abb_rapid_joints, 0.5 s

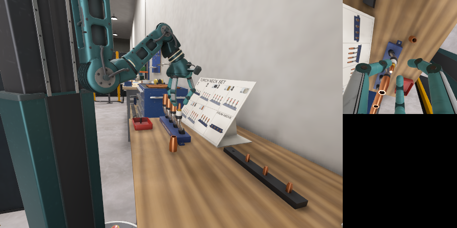R joints -64 -6 137 -22 -95 -154, 238 234 177, 0 0 -100, -88 -48 0, 43, tips 0 -30 153, 25 15 153, -26 15 152. Torso joints 813. Base. Camera 415 -341 283, -32 91 -26, 94 34 4
MoveAbsJ [-64.2,-6.1,136.6,-21.9,-95.5,-153.7], vmax, fine, tool0;
g_MoveTo 42.5;
Set_thumb [0.0,-30.0,152.6];
Set_index [25.2,14.6,152.9];
Set_middle [-25.6,14.8,152.2];
Set_torso [813.5];
Set_base [0.0,0.0,0.0];

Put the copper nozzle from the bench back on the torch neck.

MoveAbsJ [-51.4,-20.6,128.3,-16.4,-71.3,-155.1], vmax, fine, tool0;
g_MoveTo 45.6;
Set_thumb [0.0,-31.1,152.6];
Set_index [27.0,15.5,153.0];
Set_middle [-27.2,15.8,152.2];
